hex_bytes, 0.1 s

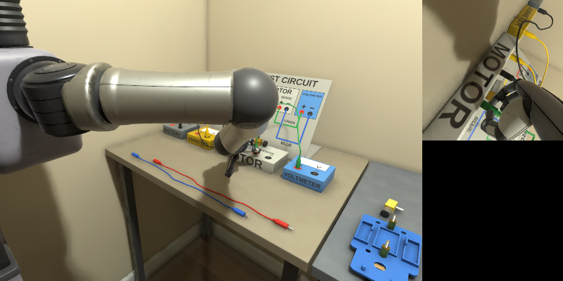R 158 349 750, 86 42 31, -33 -1 94, 1, tips 13 28 90, 15 47 92, 6 38 53, -8 37 46. Base. Camera 404, 1 39 92, 100 -1 0

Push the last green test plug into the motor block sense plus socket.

7FA8017FD800800800F518017F180180080E801800800800800800800800800800
